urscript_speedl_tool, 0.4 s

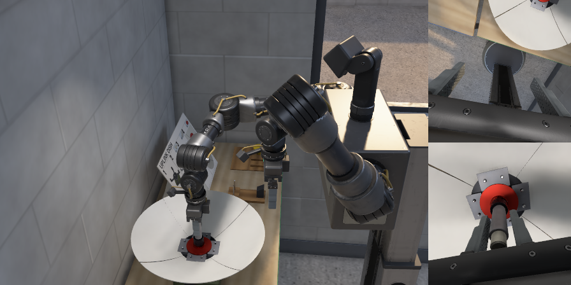R -95 1145 1258, 0 100 0, 13 0 99, 34. L 132 880 1112, 0 100 0, 6 0 100, 110. Base. Camera 1351, -2 54 84, 100 3 0

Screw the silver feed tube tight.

speedl(in_tool([-0.001, 0.001, 0.001, -0.01, 0.00, -2.21]), a=5) # right
rq_move(176) # right
speedl(in_tool([0.000, 0.000, 0.000, 0.00, 0.00, 0.00]), a=5) # left
rq_move(0) # left
set_base([0.000, 0.000, 0.000])
